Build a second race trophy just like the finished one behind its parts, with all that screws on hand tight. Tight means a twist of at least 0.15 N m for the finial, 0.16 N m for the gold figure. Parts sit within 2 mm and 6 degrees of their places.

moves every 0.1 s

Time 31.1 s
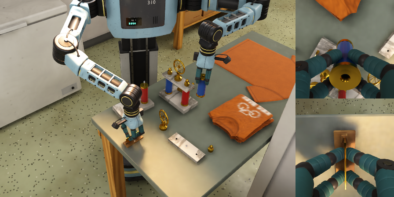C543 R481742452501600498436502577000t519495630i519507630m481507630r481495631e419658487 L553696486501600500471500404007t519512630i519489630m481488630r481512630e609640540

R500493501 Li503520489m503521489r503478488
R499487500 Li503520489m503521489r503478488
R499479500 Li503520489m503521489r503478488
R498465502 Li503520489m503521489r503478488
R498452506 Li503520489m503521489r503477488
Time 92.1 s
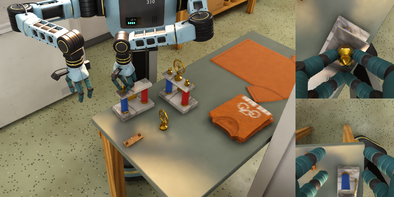C543 R433690462501600499439501579049t519467631i519533631m481532631r481468631e377639512 L472712496500600500411500546014t518516630i519485630m481494630r481504631e548643502

L504499499500525500500
L504499499500525500500
L504499498500525500500
L504499498500525501500
L504499498500525501500
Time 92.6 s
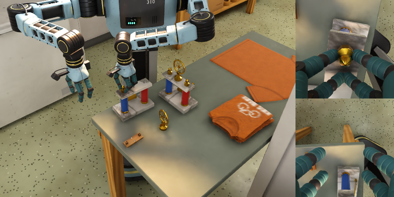C543 R433690461501600499439501579049t519467631i519533631m481532631r481468631e377639512 L473712495500600500433500574014t518516630i519485630m481494630r481504631e549643502

L503499498500525500500
L503499498500525500500
L503499498500525500500
L503499497500525500500
L503499497499525500500
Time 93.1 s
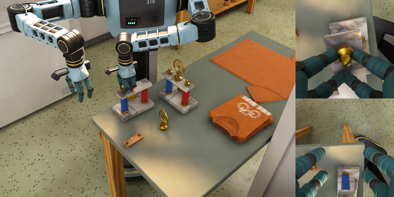C543 R433690461501600499439501579049t519467631i519533631m481532631r481468631e377639512 L475712494500600500462500593014t519516630i519485630m481494630r481504631e550643502

L502499497499525500500
L502500498499525500500
L502500497500525500500
L501500497500525500500
L501500497500525500500
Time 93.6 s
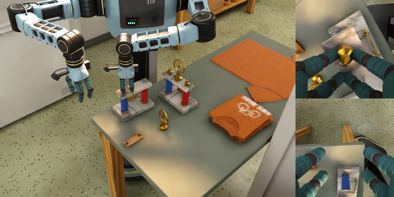C543 R433690461501600499439501579049t519467631i519533631m481532631r481468631e377639512 L475712492500600500497500600014t519516630i519485630m481494630r481504631e550643502

L500500497500525500500
L500500497500525501500
L500500497500525500500
L500500497500525500500
L500500497500525500500
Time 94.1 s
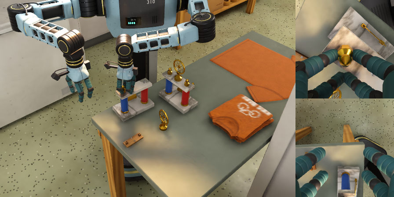C543 R433690462501600499439501579049t519467631i519533631m481532631r481468631e377639512 L475712490500600500531500595014t519516630i519485630m481494630r481504631e549644502

L499500497500525500500
L499499498500525500500
L499499498500525500500
L499500498500525500500
L499500498499525500500
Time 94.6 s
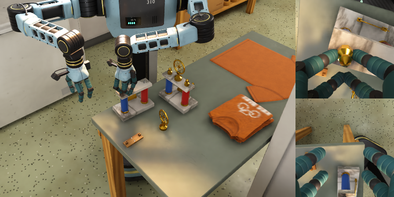C543 R433690461501600499439501579049t519467631i519533631m481532631r481468631e377639512 L475712489500600501562499578014t519516630i519485630m481494630r481504631e548644502

L499500498499525500500
L499499499499525500500
L498499499500525500500
L498499499500522500500
L499499499500518500500
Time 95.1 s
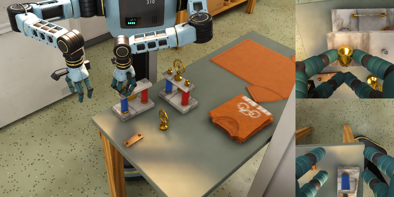C543 R432690461501600499439501579049t519467631i519533631m481532631r481468631e377639512 L474712488500600501585500553014t519516630i519485630m481494630r481504631e547644502

L500499500500511501500
hold
hold
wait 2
Lt500491497i500515494m500516492r500484492
Lt500499500i500499500m500501500r500501500
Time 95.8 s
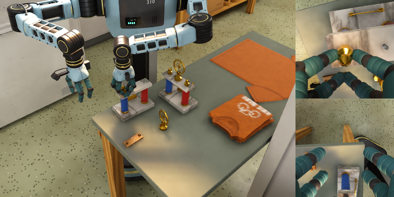C543 R433690462501600499439501579049t519467631i519533631m481532631r481468631e377639512 L473712487499600501590500544015t519516630i519485630m481494631r481505631e547644502

Lt500502500i500498500m500498500r500502500
Lt500504500i500496500m500496500r500504500
Lt500510500i500491500m500485500r500514500
Lt500511500i500489500m500484500r500517500
Lt500505501i500494501
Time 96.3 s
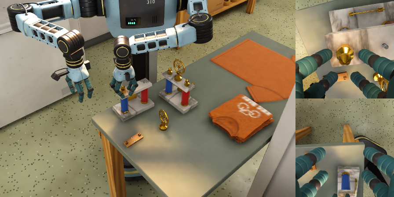C543 R433690461501600499439501579049t519467631i519533631m481532631r481468631e377639512 L473712487499600501590500544036t519527630i519474631m481480631r481519631e547644502

Lt500499501i500500501
L499499503500499500500
L498498507500496500500t500498500i500502500
L496497510500491500500
L495496513500484500500
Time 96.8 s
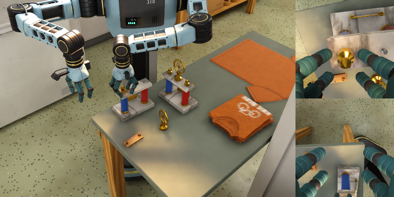C543 R433690461501600499439501579049t519467631i519533631m481532631r481468631e376639512 L472712489499600501587500549032t519524631i519476631m481476631r481524631e547644502

L496497511500472500500
L498498508500455500500
L500499504500441500500
L501499502500433500500
L501499502500430500500
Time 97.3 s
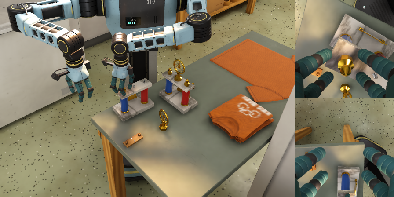C543 R433690461501600499439501579049t519467631i519533631m481532631r481468631e377639512 L471711492499600500536500593032t519524631i519476631m481476631r481524631e546644502

L501499502500430500500
L501500502500430500500
L501500501500430500500
L500500501500429500500e498496500
Re501500499 L500499501500429500500
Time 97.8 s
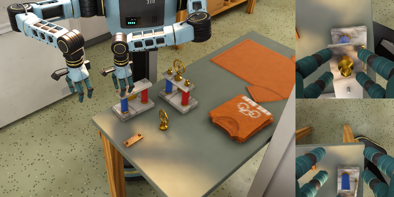C543 R433690461501600499439501579049t519467631i519533631m481532631r481468631e376639512 L470711492499600500443500582032t519524631i519476631m481476631r481524631e545643502

L501499502500429500500e498495500
L501500502499429500500
L501499502499429500500
L501499502500429500500
L501499502500430500500
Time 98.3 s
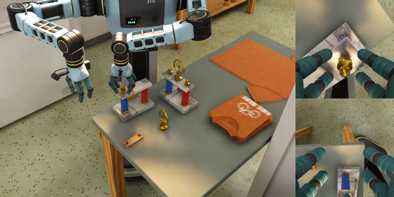C543 R433690462501600499439501579049t519467631i519533631m481532631r481468631e376638512 L470711491500600499400500497032t519524631i519476631m481476631r481524631e545641502

L501499501500430500500
L501500501500430500500
L501500501500429500500
L501500501500429500500
L501499502500429500500
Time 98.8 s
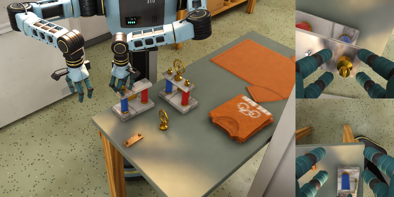C543 R433690462501600499439501579049t519467631i519533631m481532631r481468631e376638512 L470711490500600500447500415032t519524631i519476631m481476631r481524631e545641502

L501499502500429500500
L501499502500429500500
L501500502500429500500
L500500501500430500500
L500499501500430500500e497494501
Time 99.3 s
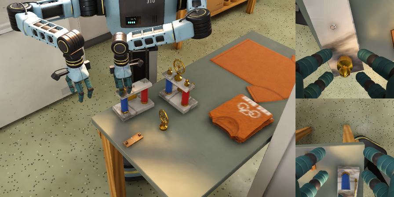C543 R433690462501600499439501579049t519467631i519533631m481532631r481468631e376638512 L471711490501600500541500409032t519524631i519476631m481476631r481524631e545640502

L501499501500430500500
L500499499500437500500
L499500495500450500500
L497501490500466500500
L497502488500478500500
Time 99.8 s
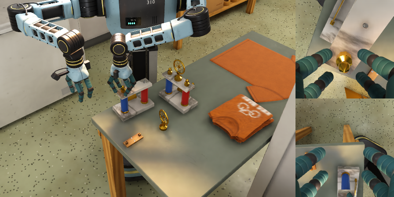C543 R433690462501600499439501579049t519467631i519533631m481532631r481468631e377639512 L471711489501600501592499460032t519524631i519476631m481476631r481524631e543638503

L497502490500487501500
hold
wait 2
L501500501
hold
Li500501500r500499500
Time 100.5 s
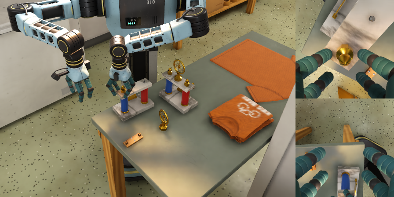C543 R433690462501600499439501579049t519467631i519533631m481532631r481468631e377639512 L470712486500600501595500468032t519524631i519476631m481476631r481524631e542639503

Lt500494499i500509498m500509498r500491498
L501501502500499500500t500495500i500505500m500505500r500495500
Lt500495500i500505500m500504500r500495500
Lt500496501i500503501m500503501r500496501
Lt500495500i500504500m500504500r500496500
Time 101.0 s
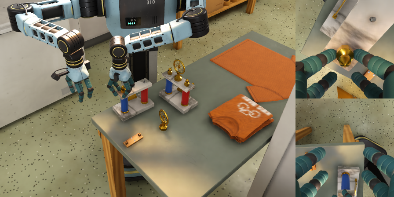C543 R433690462501600499439501579049t519467631i519533631m481532631r481468631e377639512 L470712486500600501595500469019t519518631i519482631m481482631r481517631e542639503

Lt500495500i500505500m500504500r500495500
Lt500500499i500500499m500505500r500495500
Lm500504500r500495500
Li500500499m500504500r500495500
Lm500504500r500495500
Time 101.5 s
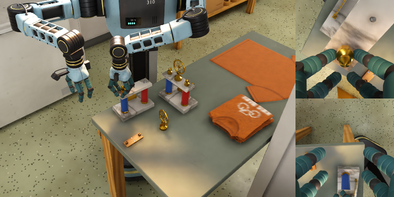C543 R433690461501600499439501579049t519467631i519533631m481532631r481468631e376639512 L470712486500600501595500469020t519518631i519482631m481488631r481510631e542639503

Li500499500m500504500r500495500
Lt500501500m500504500r500495500
Lm500504500
Lm500504500
L500500501500503500500t500497499i500505499m500505498r500495497
L499500501500509500500t500488496i500517494m500516492r500483491
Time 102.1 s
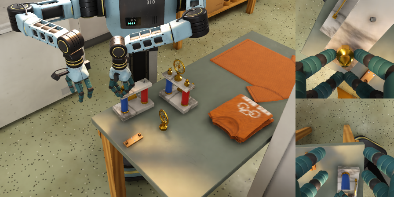C543 R433690462501600499439501579049t519467631i519533631m481532631r481468631e376639512 L470712486500600501595500468020t519519631i519482631m481492631r481506631e542639503

L499500502500516500500t500496501i500504501m500503500r500498500
L498499502500521500500t500497499i500506498m500508496r500492496
L498499503500525500500t500489495i500518492m500520489r500481489
L498500503500526500500t500482491i500529484m500529481r500471480
L498500503500526500500t500482491i500529484m500529480r500471480
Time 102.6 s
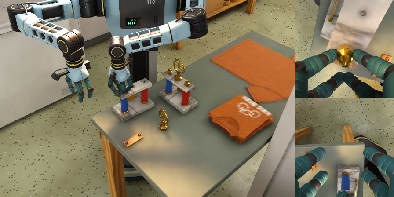C543 R433690462501600499439501579049t519467631i519533631m481532631r481468631e377639512 L469713487500600501582500443015t519516630i519484630m481494631r481504631e541640503

L498500503500526500500t500482492i500529484m500530480r500470480
L498500504500526500500
L499500504499526500500
L499500504499526500500
L499500505499526500500
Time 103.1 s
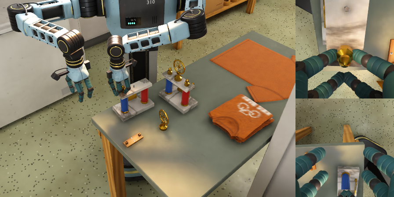C543 R433690462501600499439501579049t519467631i519533631m481532631r481468631e377639512 L467713488501600500557500418015t519515630i519484630m481494630r481504631e540640503

L499500505500526500500
L499499505500527500500
L500499505500527500500
L500499505500527500500
L501499505500526500500
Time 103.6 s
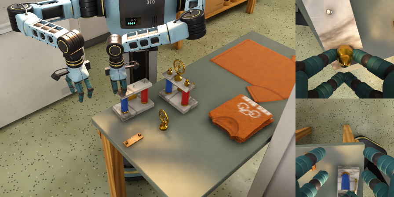C543 R433690462501600499439501579049t519467631i519533631m481532631r481468631e377639512 L466713489501600500523500403015t519515630i519484630m481494630r481504631e540641503

L501499505500526500500
L501499505500526500500
L501499505500526500500
L502499505500526500500
L502500505500526500500
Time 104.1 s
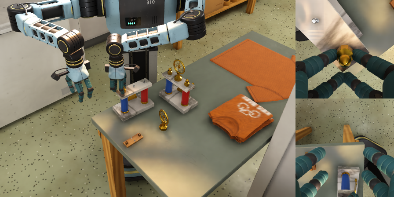C543 R433690462501600499439501579049t519467631i519533631m481532631r481468631e377639512 L466713491501600500487500401015t519515630i519484630m481494630r481504631e540641503

L503500505500526500500
L503500505500526500500
L503499505500526501500
L503499505500526501500
L503499505500526500500
